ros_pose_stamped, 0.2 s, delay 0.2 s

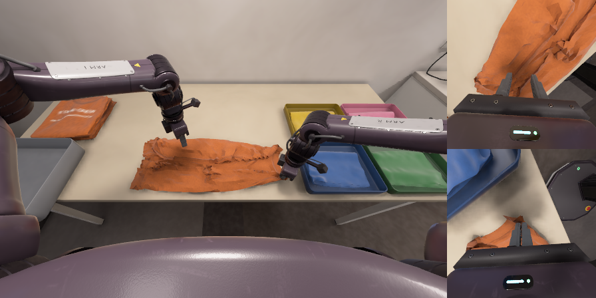R 414 -247 46, 0 0 -100, -89 45 0, 2. L 525 168 141, 0 0 -100, -87 -50 0, 40. Base. Head 0 55. Camera 126 0 649, 57 0 -82, 0 -100 0
right_pose: {position: {x: 0.4137, y: -0.2468, z: 0.0457}, orientation: {x: -0.523, y: 0.853, z: 0.001, w: 0.001}}
right_gripper: {position: 0.0018}
left_pose: {position: {x: 0.5251, y: 0.1676, z: 0.1412}, orientation: {x: 0.865, y: -0.501, z: -0.003, w: 0.000}}
left_gripper: {position: 0.0400}
base: {forward: 0.0000, left: 0.0000, turn_left: 0.000}
head: {pan: 0.000, tilt: 0.961}

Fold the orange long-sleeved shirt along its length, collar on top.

right_pose: {position: {x: 0.4134, y: -0.2475, z: 0.0481}, orientation: {x: -0.535, y: 0.845, z: -0.002, w: -0.002}}
right_gripper: {position: 0.0000}
left_pose: {position: {x: 0.5253, y: 0.1673, z: 0.1416}, orientation: {x: 0.865, y: -0.501, z: -0.002, w: 0.000}}
base: {forward: -0.0001, left: 0.0000, turn_left: 0.000}
